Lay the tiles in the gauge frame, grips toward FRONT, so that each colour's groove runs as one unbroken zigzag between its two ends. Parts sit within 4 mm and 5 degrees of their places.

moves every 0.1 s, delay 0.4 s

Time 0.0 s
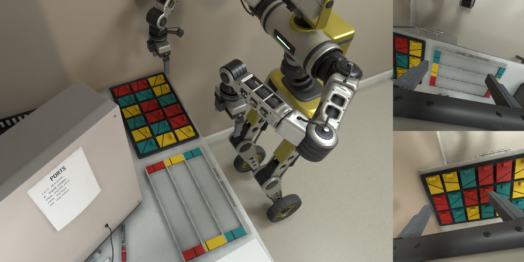C553 R464746524500600500544500410110e505646563 L525725432500600500544500410110e575682381

hold
B500500502
B500500508
B500500517
B500500525
R500500499 B500500533
B500500540
R500500499 L501500499 B500500548
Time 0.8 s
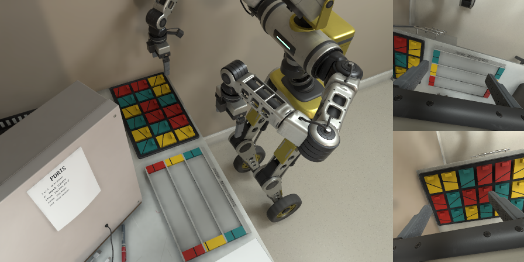C553 R464746522500600500545500411110e504646562 L526725431500600500545500411110e576682381

B500500554
B500500560
B500500565
B500500570
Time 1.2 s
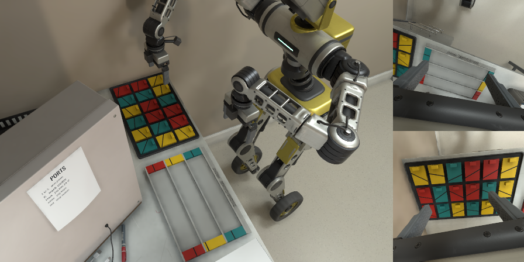C553 R463746507500600500555500416110e499646553 L534725423500600500555500416110e588682379

R500500499 B500500574
B500500577
B500500579
B500500581
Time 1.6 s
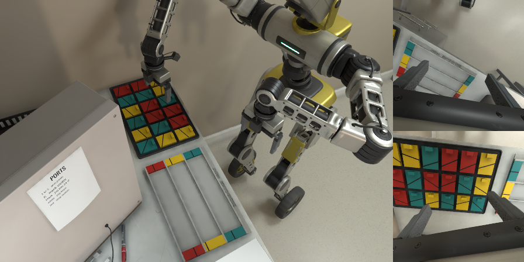C553 R464746481500600500570500428110e491646534 L550725412500600500570500428110e611682380

B500500581
B500500581
B500500580
B500500578
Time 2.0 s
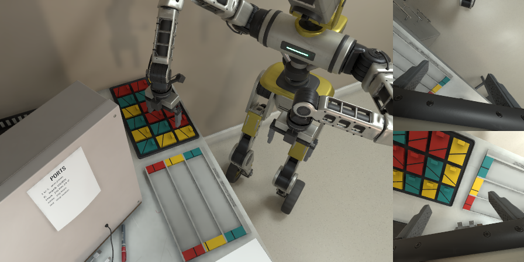C553 R473746449500600500585500447110e486646507 L573725403500600500585500447110e639682386

B500500575
B500500571
B500500567
B500500562
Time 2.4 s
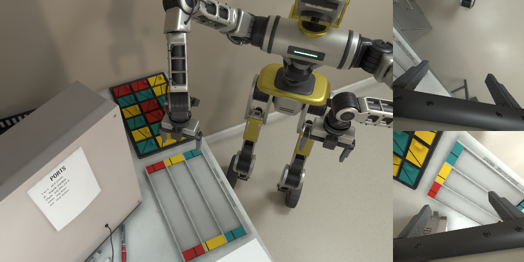C553 R489746420500600500595500469110e488646479 L598725400500600500595500470110e666682400

B500500556
B500500550
R499500501 B500500543
B500500536
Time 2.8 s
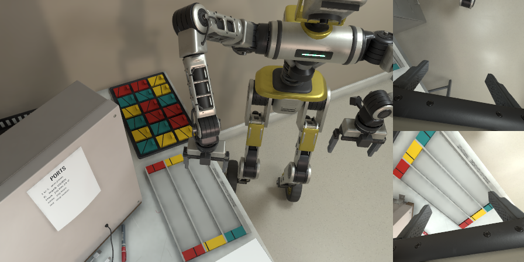C553 R509746399500600500600500491110e496646456 L620725403500600500600500491110e687682417

B500500528
L499500500 B500500520
B500500511
R499500501
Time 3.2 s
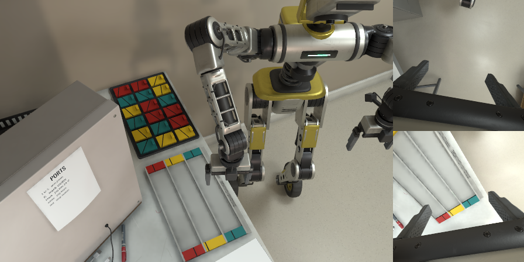C553 R525746387500600500600500505110e504646440 L634725407500600500600500505110e699682432

hold
hold
hold
R503496503500500500460 L502499502
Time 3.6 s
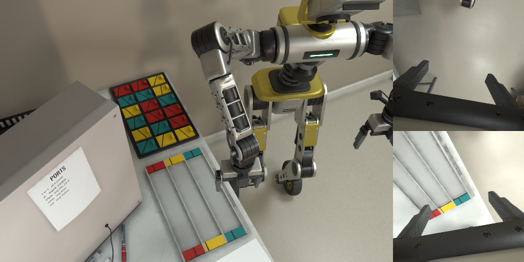C553 R531746383500600500599500511110e508646434 L639725409500600500599500511110e703682439

R507492506500500500460e496497506 L505497505
R511486510500500500460e491498509 L509495509
R515482514500500500464e488499511 L512494513
R520477517e486500513 L515492516
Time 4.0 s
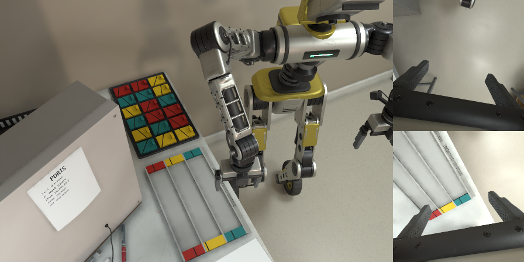C553 R531746384500600500599500510110e508646435 L638725409500600500599500510110e703682439

R524473520e485502513 L517491519
R525471521e486504511 L518491519
R525471521e487506507 L519490519
R525471521e491506504 L519490519
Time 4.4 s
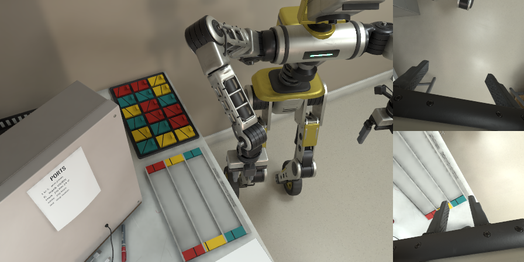C553 R537739389500600500599500511038e505645439 L643723413500600500599500510110e707681442

R524471520e499498504 L518492519
R521476518e504492505 L515493517
R517481515e503494503 L513493514
R512487511e501499500 L509495510
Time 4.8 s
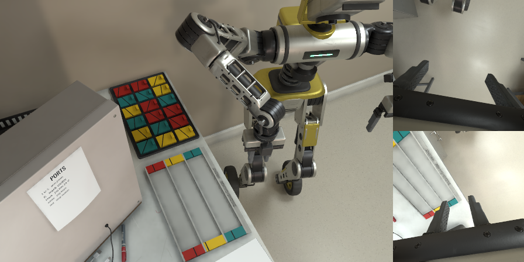C553 R548726398500600499599500510038e498646444 L651719422500600499599500510110e714680451

R507492506e500501498 L505497506
R503497503e500501499
R501499501e500501499
hold
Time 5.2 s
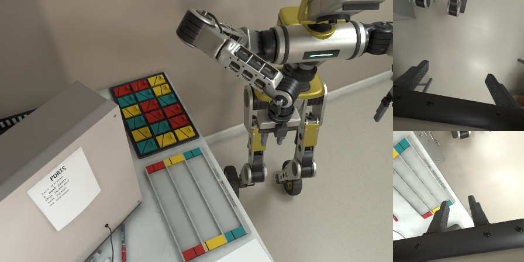C553 R556716405500600499599500510038e499644445 L657716429500600499599500510110e719680459

hold
B501500500
B508500500
B521500500
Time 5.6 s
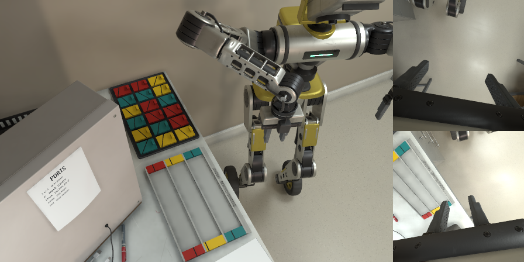C553 R558715407500600500599500510038e498644445 L658715430500600500599500510110e720680461

B536500500
B547500500
R500501498 B555500500
B558500500
B556500500
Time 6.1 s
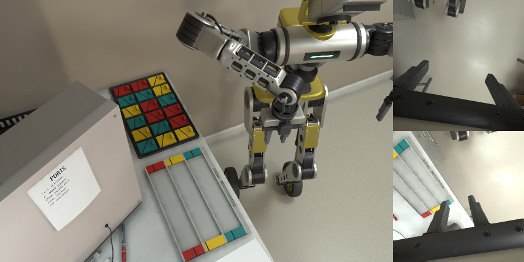C553 R558714403500600499599500510038e499645441 L659715427500600499599500510110e721680457

B550500500
B541500500
B528500500
B513500500
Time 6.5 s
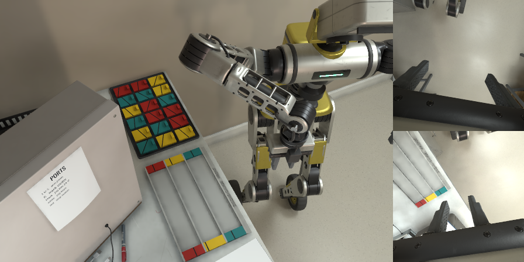C553 R560715380500600500599500511038e501645418 L661715403500600500599500511110e723680434

B502500497
B498500489
B499500479
B500500468
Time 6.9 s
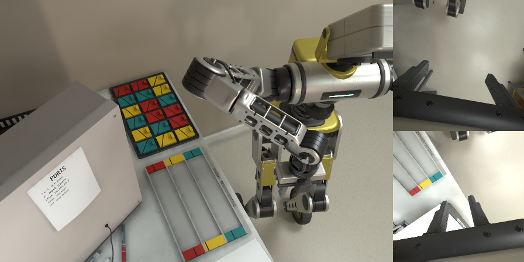C553 R562715360500600500599500510038e503645400 L663715384500600500599500510110e725680415

B501500459
R499500501 B501500450
L499500500 B501500443
B500500436
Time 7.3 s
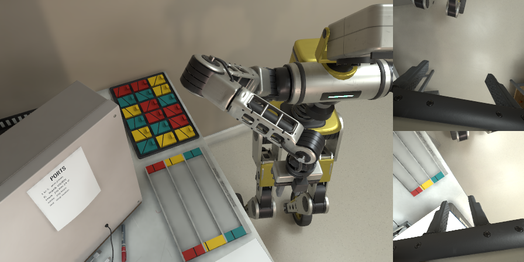C553 R559715362500600500600500507038e502645403 L661715382500600500600500507110e724680411

B500500431
L500500500 B500500426
R499500500 B500500423
B500500422
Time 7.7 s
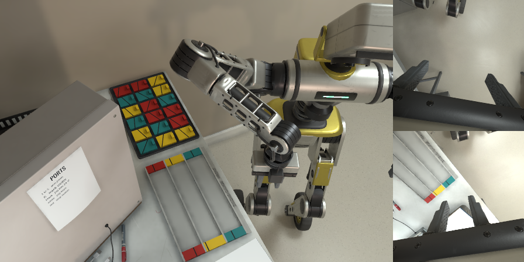C553 R546715369500600500600500492038e495645418 L649715374500600500600500492110e716680393

R500500501 B500500422
B500500422
B500500425
B500500429
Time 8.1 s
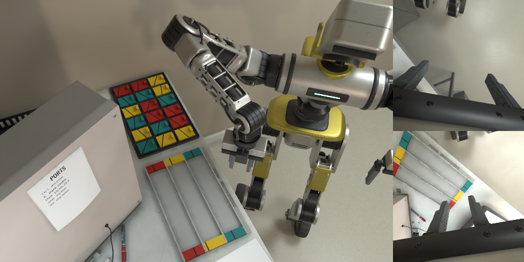C553 R528715384500600500595500470038e489645443 L630715366500600500595500470110e699680370

B500500434
B500500439
B500500447
R500500499 B500500455
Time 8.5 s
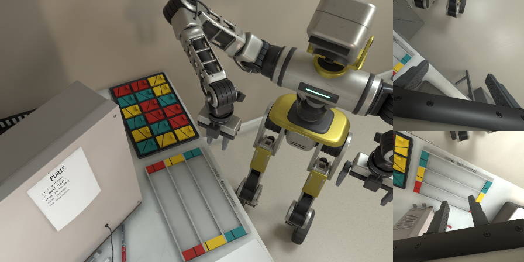C553 R513715404500600500586500448038e489645471 L608715362500600500586500448110e676680349

B500500464
B500500474
L501500500 B500500484
R501500499 B500500493
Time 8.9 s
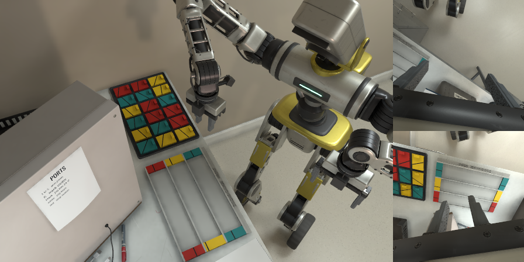C553 R505715422500600500574500433038e494645492 L590715363500600500574500433110e655680337

hold
hold
hold
hold
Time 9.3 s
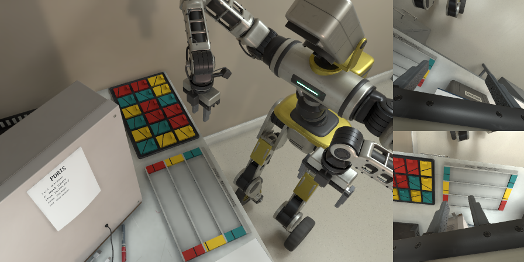C553 R503715430500600500568500427038e498645501 L582715364500600500568500427110e645680333

R500502500 L500502500
R500507500e500507500 L500507500e500507500
R500514500e500515500 L500514500e500514500
R500520500e500520500 L500520500e500520500
R500524500e499521500 L500524500e500523500
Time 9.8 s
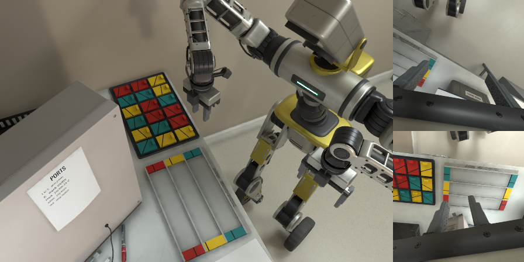C553 R503715430500600500568500427038e498645501 L582715364500600500568500427110e644680333

R500524500e499521499 L500524500e501522500
R500522500e500520500 L500523500e501521500
R500521500e500520500 L500521500e500520500
R500520500e500520500 L500519500e500520500
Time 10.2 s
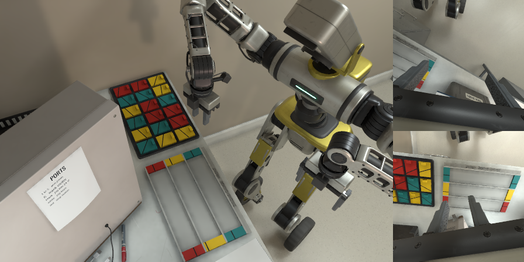C553 R503721430500600500568500427038e498650501 L582721364500600500568500427110e645685333

R500519500e500520501 L500518500e500519500
R500519500e500520500 L500519500e500520500
R500519500e500520500 L500520500e500520500
R500520500e500520500 L500520500e500520500
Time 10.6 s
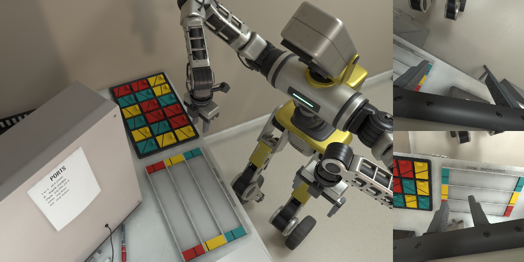C553 R503731430500600500568500427038e498659500 L582732364500600500568500427110e645695333

R500518500e501519500 L500519500e500519500
R500514500e501519501 L500514500e499517500
R500508500e501513501 L500507500e499511500
R500502500
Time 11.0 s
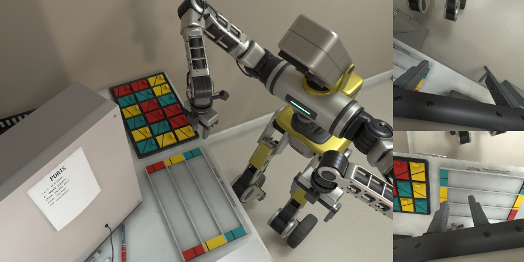C553 R503740430500600500568500427038e498668501 L582740364500600500568500427110e645704333

hold
L500501500
hold
hold
